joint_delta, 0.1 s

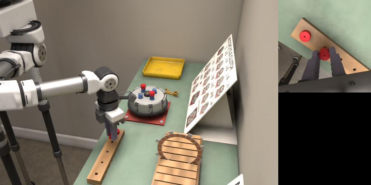R joints 84 95 -93 127 -88 84 -8, 599 -131 57, 0 0 -100, 78 -62 0, 20. Torso joints 643. Base. Camera 895 -813 685, -23 82 -53, 97 25 -3

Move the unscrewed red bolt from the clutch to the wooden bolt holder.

R495489478497478489503514
